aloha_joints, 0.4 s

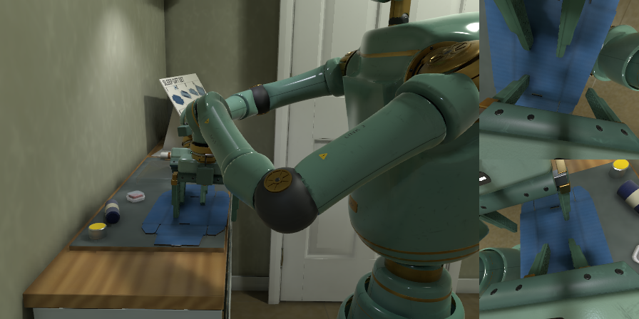R joints 80 32 -83 93 -101 60 -55, 521 -8 28, 1 66 -75, 100 -1 1, 36. L joints 67 17 -62 99 109 -139 29, 486 61 24, 4 0 -100, -100 3 -4, 110. Torso joints 253. Base. Camera 424 818 349, -1 -96 -26, -100 1 1
[1.175, 0.300, -1.076, 1.728, 1.907, -2.418, 0.501, 1.00, 1.399, 0.551, -1.453, 1.615, -1.755, 1.048, -0.953, 0.33, 0.253, 0.000, 0.000, 0.000]

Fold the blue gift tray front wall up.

[1.138, 0.327, -1.070, 1.850, 1.754, -2.398, 0.511, 1.00, 1.387, 0.539, -1.471, 1.602, -1.774, 1.041, -0.948, 0.33, 0.252, 0.000, 0.000, 0.000]
